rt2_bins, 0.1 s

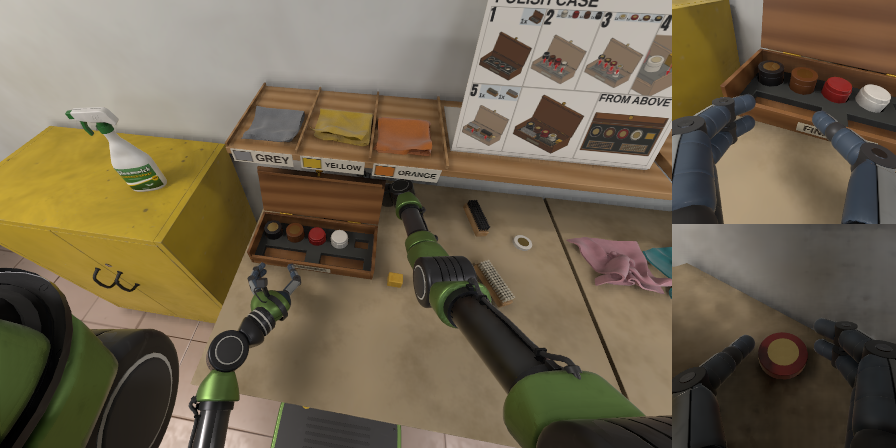R 817 56 831, 77 50 -39, 59 -79 15, 58, tips 0 -38 145, 12 37 146, -12 37 147. L 403 214 890, 92 21 -33, 22 -98 1, 56, tips 0 37 145, 12 -36 147, -12 -36 147. Base. Camera 106 11 1531, 59 9 -80, 14 -99 0

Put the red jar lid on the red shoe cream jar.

0 128 128 126 128 128 128 137 128 128 128 128 128 128 128 128 128 128 128 128 128 128 128 142 128 128 128 128 128 128 128 128 128 128 128 128
